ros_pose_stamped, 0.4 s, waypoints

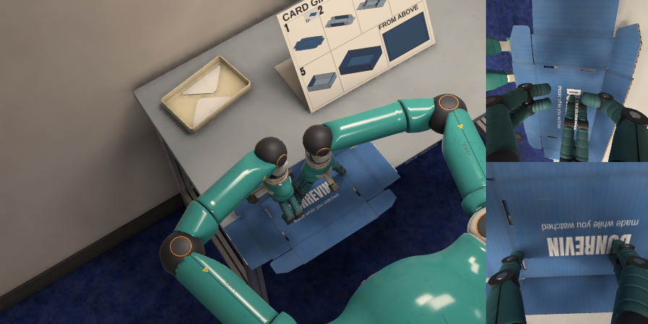R 495 -72 16, 1 0 -100, -2 100 0, 126, tips 0 -76 145, 12 75 146, -12 75 146. L 474 47 66, -11 0 -99, 99 1 -11, 40, tips 0 28 130, 12 -29 130, -12 -29 130. Base. Camera -219 395 1676, 46 -18 -87, -52 -85 -10
right_pose: {position: {x: 0.4948, y: -0.0719, z: 0.0156}, orientation: {x: -0.009, y: 1.000, z: 0.002, w: 0.005}}
right_gripper: {position: 0.1261}
right_thumb: {thumb_x: 0.0000, thumb_y: -0.0763, thumb_z: 0.1449}
right_index: {index_x: 0.0115, index_y: 0.0748, index_z: 0.1458}
right_middle: {middle_x: -0.0115, middle_y: 0.0745, middle_z: 0.1459}
left_pose: {position: {x: 0.4740, y: 0.0467, z: 0.0656}, orientation: {x: -0.701, y: -0.710, z: 0.040, w: 0.040}}
left_gripper: {position: 0.0401}
left_thumb: {thumb_x: 0.0000, thumb_y: 0.0281, thumb_z: 0.1296}
left_index: {index_x: 0.0115, index_y: -0.0292, index_z: 0.1304}
left_middle: {middle_x: -0.0115, middle_y: -0.0292, middle_z: 0.1304}
base: {forward: 0.0000, left: 0.0000, turn_left: 0.000}

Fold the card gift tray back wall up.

right_pose: {position: {x: 0.4931, y: -0.0735, z: 0.0048}, orientation: {x: 0.000, y: 1.000, z: 0.000, w: 0.001}}
right_gripper: {position: 0.1192}
right_thumb: {thumb_x: 0.0000, thumb_y: -0.0672, thumb_z: 0.1479}
right_index: {index_x: 0.0115, index_y: 0.0708, index_z: 0.1472}
right_middle: {middle_x: -0.0115, middle_y: 0.0705, middle_z: 0.1474}
left_pose: {position: {x: 0.4155, y: 0.0454, z: 0.0588}, orientation: {x: -0.700, y: -0.710, z: -0.055, w: -0.058}}
left_gripper: {position: 0.0431}
left_thumb: {thumb_x: 0.0000, thumb_y: 0.0311, thumb_z: 0.1296}
left_index: {index_x: 0.0115, index_y: -0.0294, index_z: 0.1305}
left_middle: {middle_x: -0.0115, middle_y: -0.0294, middle_z: 0.1305}
base: {forward: -0.0003, left: 0.0001, turn_left: 0.000}
